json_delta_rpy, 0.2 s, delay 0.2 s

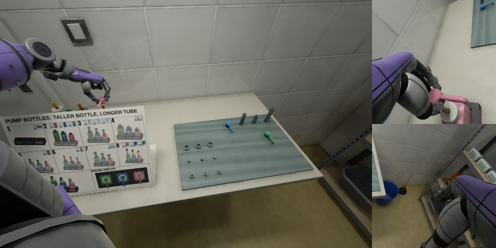R 438 -399 408, 0 0 -100, 100 0 0, 96, tips 15 -12 123, 21 106 124, 4 106 125, -13 107 122. L 317 624 200, -2 -2 -100, -99 16 1, 17, tips 15 -29 124, 23 -62 125, 5 -61 125, -10 -43 56. Base. Head 37 46. Camera 132 49 559, 56 42 -72, 60 -80 0

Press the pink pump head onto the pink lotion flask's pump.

{"left": {"position": {"x": -0.6, "y": 0.5, "z": 0.1}, "grip": 0.02}}
